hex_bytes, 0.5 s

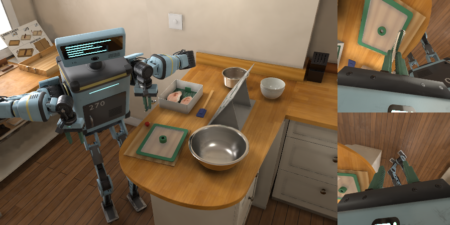R -495 912 1053, 0 100 0, -100 0 3, 46. L -155 858 1237, 0 100 0, -99 0 13, 10. Base. Camera 1107, -3 59 81, 100 6 0

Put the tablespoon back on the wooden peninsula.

80080080080080080094F800800800800800800FF5C594CC598
